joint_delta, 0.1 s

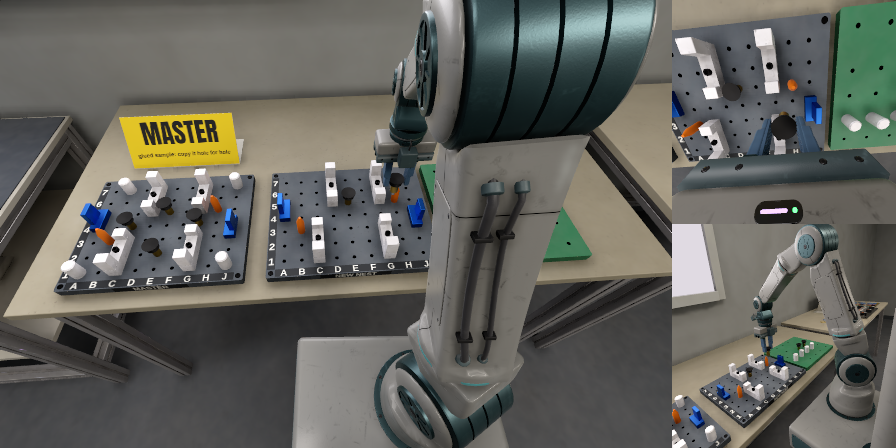R joints -30 14 -33 117 10 51 -11, 475 9 143, 1 0 -100, 5 -100 0, 33. Torso joints 495. Base. Head -1 54. Camera -4 149 646, 58 -1 -81, -1 -100 0

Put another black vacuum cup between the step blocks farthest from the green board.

R414505504493505502587467 B500500500 E499500
